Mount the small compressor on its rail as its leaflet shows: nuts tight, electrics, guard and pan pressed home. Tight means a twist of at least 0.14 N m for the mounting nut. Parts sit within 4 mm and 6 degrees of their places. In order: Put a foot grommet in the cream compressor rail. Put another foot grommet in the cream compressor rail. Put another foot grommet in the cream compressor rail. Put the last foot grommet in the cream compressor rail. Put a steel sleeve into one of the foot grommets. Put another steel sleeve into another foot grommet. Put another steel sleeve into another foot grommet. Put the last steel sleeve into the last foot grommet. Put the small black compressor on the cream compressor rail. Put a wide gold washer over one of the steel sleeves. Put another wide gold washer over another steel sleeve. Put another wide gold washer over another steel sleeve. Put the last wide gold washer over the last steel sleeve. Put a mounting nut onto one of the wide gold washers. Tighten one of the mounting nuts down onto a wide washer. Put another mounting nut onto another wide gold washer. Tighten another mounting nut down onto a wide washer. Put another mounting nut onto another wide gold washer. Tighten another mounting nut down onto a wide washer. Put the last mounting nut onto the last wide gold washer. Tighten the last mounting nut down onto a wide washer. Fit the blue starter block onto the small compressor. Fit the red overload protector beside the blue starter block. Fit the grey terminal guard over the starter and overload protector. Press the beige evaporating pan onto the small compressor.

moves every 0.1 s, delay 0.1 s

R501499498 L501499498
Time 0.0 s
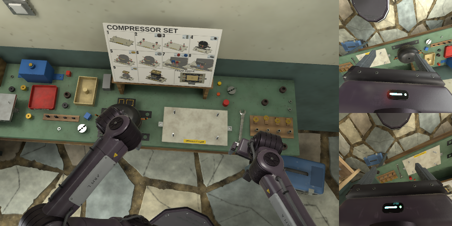C571 R565748295500600500408500540110e585667213 L459744310500600500408500540110e427678241

R501497498 L501497498
R500492499e499493502 L500492499e501492502
R500485499e500485503 L500485499e500485502
R501479498e500481502 L501479498e501480502
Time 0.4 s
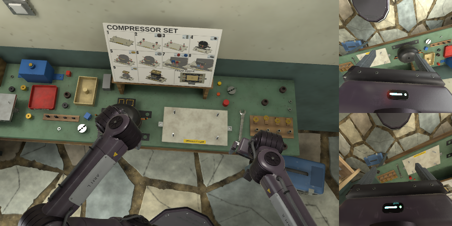C571 R565745295500600500408500540110e585664213 L459740310500600500408500540110e428674241

R501475498e498480500 L501474498e504478501
R501476498e498480501 L501476498e503478501
R500479498e499480502 L501478498e501479502
R500480498e500480502 L500479499e500480502
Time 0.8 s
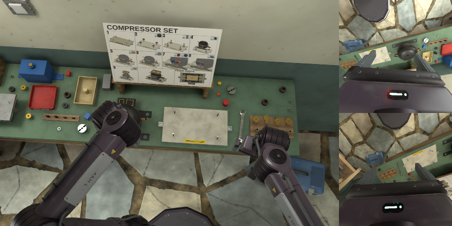C571 R566734295500600500408500540110e585654212 L459730310500600500408500540110e428665240

R501479499e499480502 L500479499e501479502
R501480499e500480502 L500479498e501480502
R500480498e500481502 L501479498e500480502
R500479498e500481502 L501479498e501480502
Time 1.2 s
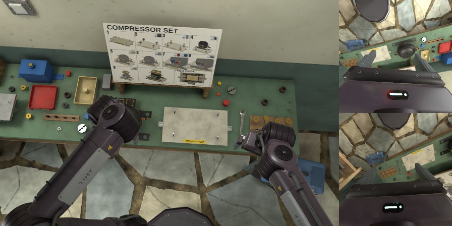C571 R565725295500600500408500540110e585645212 L459720310500600500408500540110e428656240

R501480498e499481502 L501480498e501480502
R501482498e500481503 L501482498e500481502
R501486498e501482504 L501486498e497483504
Re501489504 L500492499e497490503
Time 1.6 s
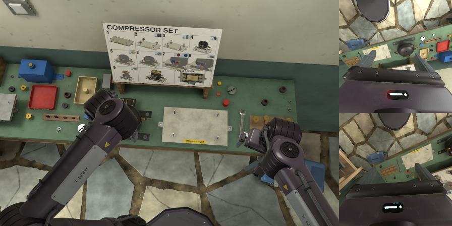C571 R566717295500600500408500540110e585637213 L459713310500600500408500540110e428647241

L500498499
R500499499
hold
hold
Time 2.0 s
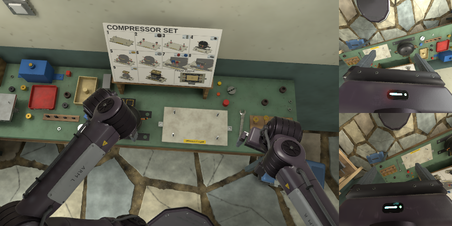C571 R565717295500600500408500540110e585636213 L459713310500600500408500540110e427647241

hold
R500500499
R499501503502501502500
R495503509505503505500
R492505516508506507500
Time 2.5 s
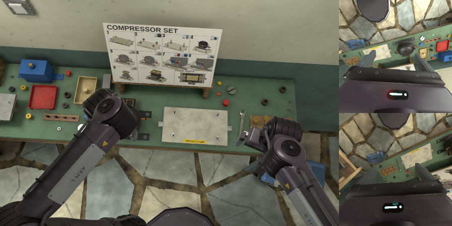C571 R565717296499600501409499540110e586636213 L459713310500600500408500540110e427647241

R489506523511509510500
R486504528513512515500
R484500533514515519500
R485494538516519523500
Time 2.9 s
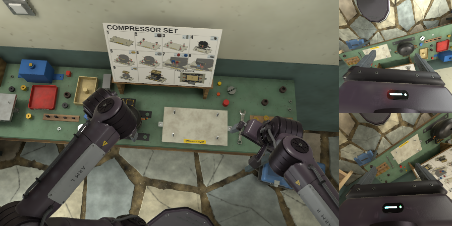C571 R559720308481596520419473552110e602642218 L459713310500600500408500540110e427647241

R489486542516524527500
R496479544515528531500
R507473544515531534500
R521468542514533537500e543539500
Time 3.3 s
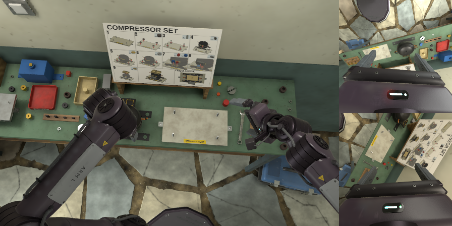C571 R555714328458574552463434565110e620655221 L459713310500600500408500540110e427647241

R535466539512533538500e541542498
R550467534511534538500e536541494
R560471526510533537500e530538490
R565477518510530534500e525535488
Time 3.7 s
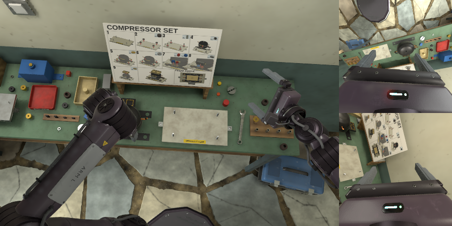C571 R573700345462538584538424552110e636672218 L460713310500600500408500540110e427647241

R565482511509527530500e520531488
R560487505508524526500e516526489
R552492500507519521500e511520491
R539495498505514515500e507514493
